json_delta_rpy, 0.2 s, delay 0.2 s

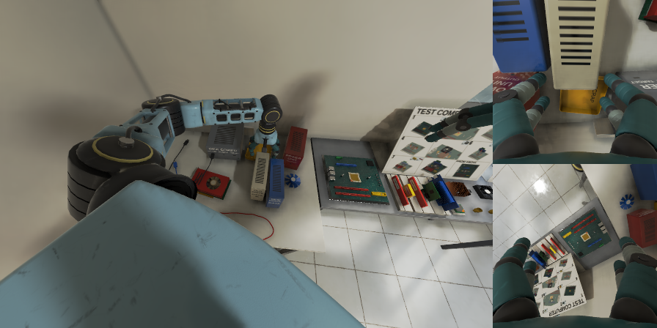R 554 -174 426, 0 0 -100, 0 100 0, 112, tips 19 -66 131, 19 66 131, -19 66 131, -19 -66 131. L 472 256 122, 0 0 -100, -51 86 0, 74, tips 19 45 131, 19 -45 131, -19 -45 131, -19 45 131. Base. Head 40 58. Camera 107 45 689, 40 34 -85, 64 -77 0

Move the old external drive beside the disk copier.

{"left": {"position": {"x": 0.1, "y": -0.3, "z": -1.7}}}
